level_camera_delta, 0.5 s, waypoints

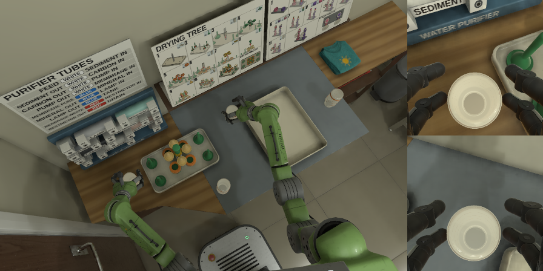R 123 1287 574, -52 74 42, 63 0 78, 63, tips 18 -39 147, 18 40 147, -18 40 147, -18 -40 147. L -330 1287 257, -7 74 66, 99 0 10, 63, tips 18 39 147, 18 -40 146, -18 -40 146, -18 40 146. Base. Camera 1397, 0 95 33, 100 1 0

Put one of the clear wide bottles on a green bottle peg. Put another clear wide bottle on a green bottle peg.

R500500499500500500468t500512498i500484498m500485498r500515498 L500499500500500500467t500483497i500522496m500522496r500478496 B500500500
